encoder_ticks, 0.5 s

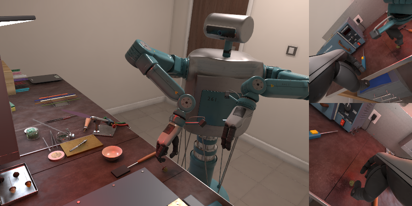R joints -53 144 45 113 62 -71 130, 541 -246 51, 7 7 -99, 71 -71 0, 13, tips 17 27 106, 18 67 108, 6 44 74. L joints 107 18 -91 101 61 -66 60, 536 -40 147, 8 -4 -100, -86 50 -9, 25, tips 15 -27 124, 21 -66 125, 4 -67 126. Torso joints 255. Camera 1238 -266 569, -92 -6 -39, -9 99 7
1441,3689,2565,3337,2759,1236,3530,13,17,27,106,18,67,108,6,44,74,3264,2252,1013,3193,2744,1298,2735,25,15,-27,124,21,-66,125,4,-67,126,255

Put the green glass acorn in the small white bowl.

1441,3688,2565,3338,2759,1236,3531,69,17,-3,124,19,102,125,4,83,122,3264,2252,1013,3193,2745,1298,2735,25,16,-27,124,21,-67,125,4,-67,125,255
